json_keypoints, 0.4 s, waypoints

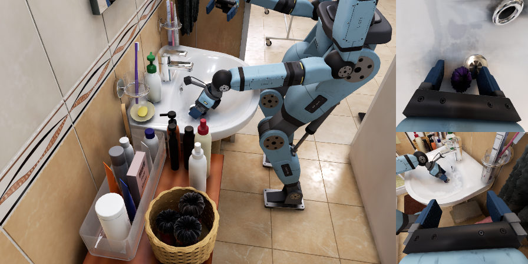R 458 -90 224, 41 85 -33, 91 -40 11, 94. L 490 320 1, 54 -9 -84, -18 -98 0, 69. Camera 354 1213 701, 11 -73 -67, -99 -15 0
{"right": {"points": [408.9, -192.1, 263.6, 405.7, -67.5, 217.5, 509.8, -112.6, 229.7]}, "left": {"points": [425.1, 331.2, 101.9, 481.8, 276.3, 1.2, 497.4, 363.5, 1.4]}}

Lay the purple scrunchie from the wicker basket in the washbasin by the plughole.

{"left": {"points": [423.5, 332.7, 105.8, 480.3, 277.2, 5.3, 496.1, 365.6, 5.5]}}
